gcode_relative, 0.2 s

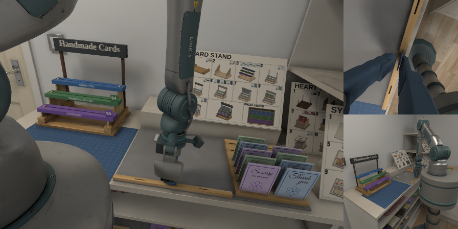R 204 -327 41, 0 0 -100, -93 36 0, 13. Base. Camera -216 -193 478, 86 -25 -45, -24 -97 8

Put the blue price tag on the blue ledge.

G91 G1 X0.4 Y0.3 Z-4.4
